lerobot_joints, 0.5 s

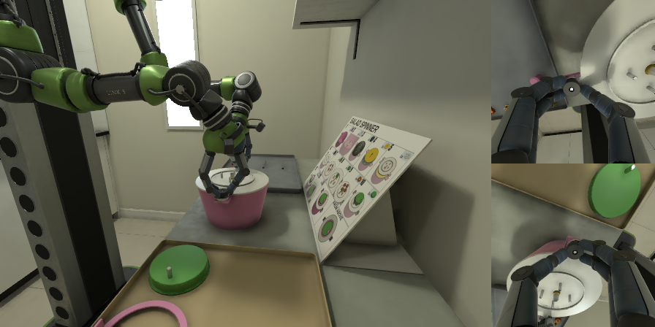R joints -7 7 86 16 -60 152, 560 -137 132, -4 -3 -100, -86 -51 5, 15, tips 0 -16 143, 12 17 146, -12 16 145. L joints -9 14 77 37 -94 87, 534 89 132, 1 5 -100, -24 -97 -5, 20, tips 0 19 146, 12 -19 147, -12 -18 147. Torso joints 800. Base. Camera 727 -580 336, -24 93 -29, 97 25 -1
{"right_j1.pos": -7.3, "right_j2.pos": 7.5, "right_j3.pos": 86.3, "right_j4.pos": 16.1, "right_j5.pos": -60.0, "right_j6.pos": 152.5, "right_grip.pos": 12, "right_thumb_x.pos": 0.0, "right_thumb_y.pos": -15.6, "right_thumb_z.pos": 143.0, "right_index_x.pos": 11.5, "right_index_y.pos": 17.3, "right_index_z.pos": 145.6, "right_middle_x.pos": -11.5, "right_middle_y.pos": 15.9, "right_middle_z.pos": 145.3, "left_j1.pos": -8.9, "left_j2.pos": 14.2, "left_j3.pos": 77.3, "left_j4.pos": 37.3, "left_j5.pos": -94.4, "left_j6.pos": 87.0, "left_grip.pos": 16, "left_thumb_x.pos": 0.0, "left_thumb_y.pos": 19.1, "left_thumb_z.pos": 145.5, "left_index_x.pos": 11.5, "left_index_y.pos": -18.9, "left_index_z.pos": 147.0, "left_middle_x.pos": -11.5, "left_middle_y.pos": -17.9, "left_middle_z.pos": 147.0, "t1.pos": 799.7, "forward.pos": 0.0, "left.pos": 0.0, "turn_left.pos": 0.0}

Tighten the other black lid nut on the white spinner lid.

{"right_j1.pos": -7.4, "right_j2.pos": 7.4, "right_j3.pos": 86.5, "right_j4.pos": 15.6, "right_j5.pos": -59.8, "right_j6.pos": 153.4, "right_grip.pos": 0, "right_thumb_x.pos": 0.0, "right_thumb_y.pos": -0.2, "right_thumb_z.pos": 136.5, "right_index_x.pos": 11.5, "right_index_y.pos": 2.3, "right_index_z.pos": 139.7, "right_middle_x.pos": -11.5, "right_middle_y.pos": 2.1, "right_middle_z.pos": 139.1, "left_j1.pos": -8.8, "left_j2.pos": 14.8, "left_j3.pos": 76.5, "left_j4.pos": 37.2, "left_j5.pos": -96.6, "left_j6.pos": 83.1, "left_grip.pos": 1, "left_thumb_x.pos": 0.0, "left_thumb_y.pos": -3.0, "left_thumb_z.pos": 135.3, "left_index_x.pos": 11.5, "left_index_y.pos": -0.4, "left_index_z.pos": 139.3, "left_middle_x.pos": -11.5, "left_middle_y.pos": 0.8, "left_middle_z.pos": 139.4, "t1.pos": 799.9, "forward.pos": 0.1, "left.pos": -0.1, "turn_left.pos": 0.0}
